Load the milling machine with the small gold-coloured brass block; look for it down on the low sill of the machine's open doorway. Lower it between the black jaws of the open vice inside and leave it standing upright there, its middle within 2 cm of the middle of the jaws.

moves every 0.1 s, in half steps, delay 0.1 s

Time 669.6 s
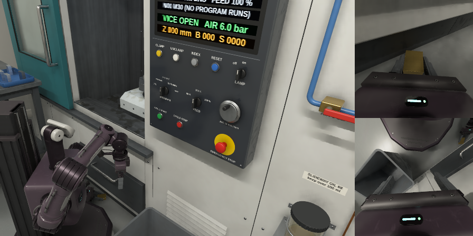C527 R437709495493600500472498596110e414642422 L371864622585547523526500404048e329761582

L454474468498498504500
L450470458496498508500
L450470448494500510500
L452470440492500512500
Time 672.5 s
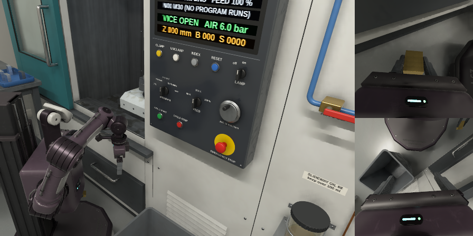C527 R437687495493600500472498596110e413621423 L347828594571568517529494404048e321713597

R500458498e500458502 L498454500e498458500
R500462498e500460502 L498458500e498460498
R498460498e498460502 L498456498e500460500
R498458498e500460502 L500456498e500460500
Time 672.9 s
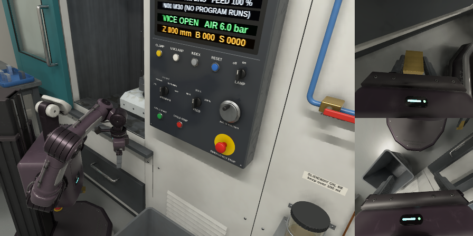C527 R437677495493600500472498596110e412610423 L347818594571568517529494404048e321702597

R500460498e502460502 L500458500e500460498
R500458498e500458502 L500456500e500460500
R500458498e500458502 L498456500e500460500
R498460498e502460502 L498456500e498460498
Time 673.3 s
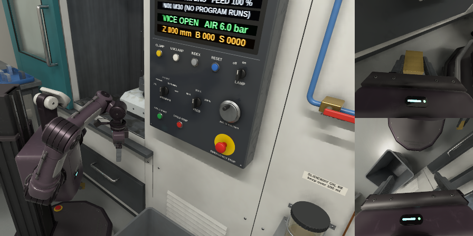C527 R437669495493600500472498596110e413603423 L347810594571568517529494404048e321695597

R498462498e502460502 L500458500e498460498
R500460498e500460502 L500458498e500460498
R500456498e498458504 L500454498e500458500
R498458498e498458504 L498454498e500458500
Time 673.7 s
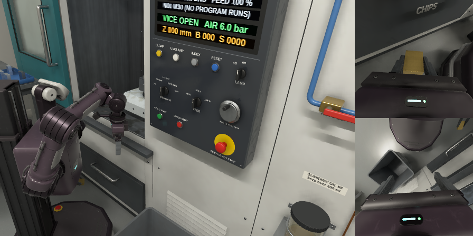C527 R437659495493600500472498596110e413592423 L347800594571568517529494404048e321684597

R498460498e500460502 L498456500e500460500
R500460498e502460502 L500458500e500462500
R500460498e502460502 L500458500e500460498
R500458498e500458502 L500454500e500458500
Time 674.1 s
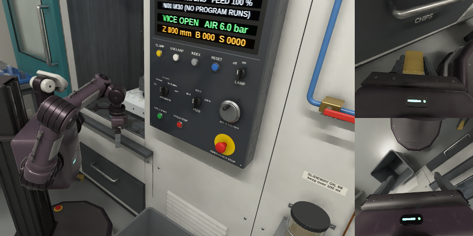C527 R437651495493600500472498596110e413585423 L347792594571568517529494404048e321677597

R498460498e500458502 L498456498e498458498
R498458498e500458502 L498456498e498458500
R498460498e502460502 L498456500e500460498
R500458498e500458502 L500456500e500460500
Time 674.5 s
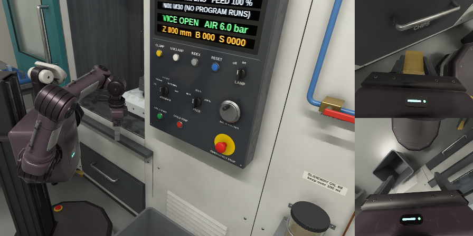C527 R437642495493600500472498596110e413576423 L347783594571568517529494404048e321668597

R500458498e500458502 L500456498e500460500
R498458498e500458502 L500456498e500460500
R498458498e500458502 L500454500e500456500
R500456496e500458502 L500452500e500456500
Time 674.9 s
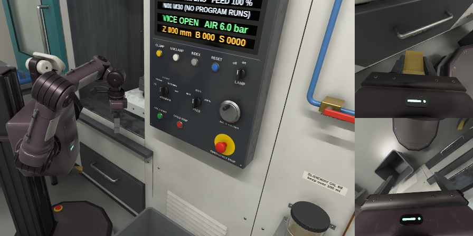C527 R437632495493600500472498596110e413565423 L347773594571568517529494404048e321657597

R500456496e500458502 L498452498e500458500
R498458498e500458502 L498456498e498458498
R498458498e500458502 L500456500e498460498
R498458498e500458502 L498454500e500458500
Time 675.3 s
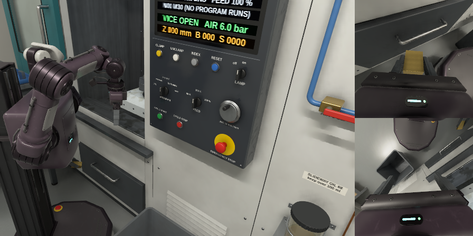C527 R437622495493600500472498596110e413555423 L347764594571568517529494404048e321647597

R500458498e500458502 L498454498e500458500
R500460498e502460502 L500458498e500460498
R500464498e504462500 L500462498e498464496
R498472498e508464498 L498468500e496468492
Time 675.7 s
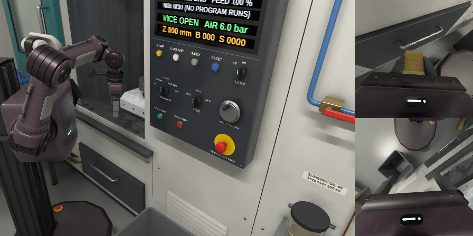C527 R437614495493600500472498596110e413547423 L347755594571568517529494404048e321639597

R498478496e506472500 L498474498e498476494
R498484496e502484502 L500482498e500486498
R498490498e498492502 L500488500
Re498496504
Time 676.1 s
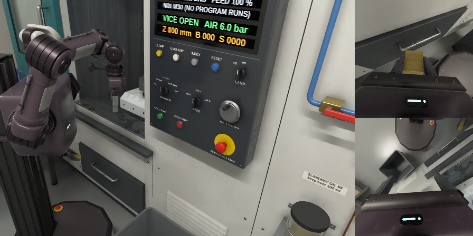C527 R437610495493600500472498596110e414543422 L347751594571568517529494404048e320635596

hold
hold
L498492498
R500492496e500492502 L498488498e500492500
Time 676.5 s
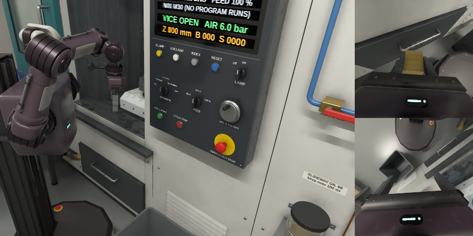C527 R437609495493600500472498596110e414542422 L347750594571568517529494404048e320635596

R500482496e500484502 L500482498e500484500
R498474498e500476502 L500474500e500476498
R498468498e500468502 L498464500e500468500
R498462498e500460504 L498456498e500460500
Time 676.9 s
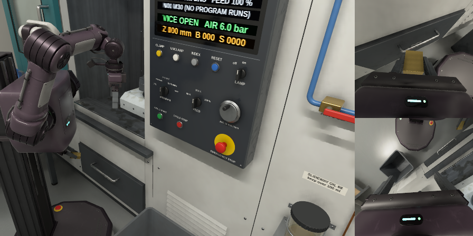C527 R437604495493600500472498596110e414537422 L347745594571568517529494404048e321630596

R500454498e498456504 L500452498e500456502
R500448496e494454506 L500446498e502452504
R498448496e494454506 L500444498e502450506
R498454498e498456504 L498450498e500454502
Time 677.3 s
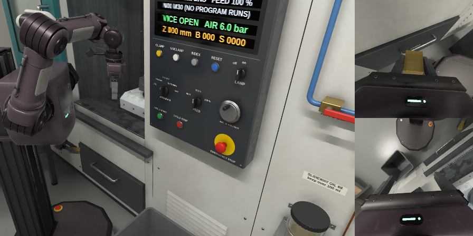C527 R437593495493600500472498596110e413528423 L347735594571568517529494404048e321619597

R498458498e500458502 L498456500e498460498
R498460498e500458502 L498456500e498460498
R500458498e500458502 L500454498e500458500
R500456496e500458504 L498454498e500458500
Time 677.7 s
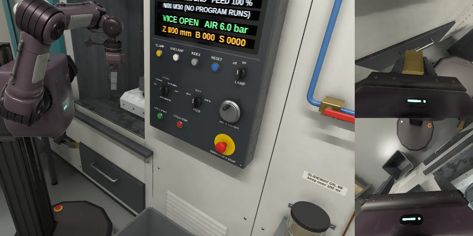C527 R437585495493600500472498596110e413521423 L347727594571568517529494404048e321613597

R498458496e500460502 L498456498e500460500
R498460498e502460502 L498458498e498462498
R498458498e500458504 L500456498e500458500
R500458496e500458502 L500456500e500458500
